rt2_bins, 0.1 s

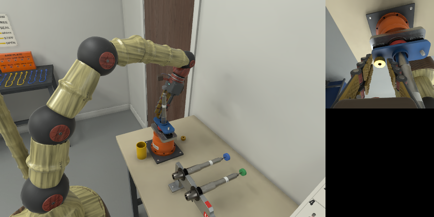R 558 162 1017, -39 12 -91, -28 -96 0, 34. Camera 130 -501 1506, 47 72 -51, 84 -54 2

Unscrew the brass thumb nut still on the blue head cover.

0 128 128 128 128 128 131 224
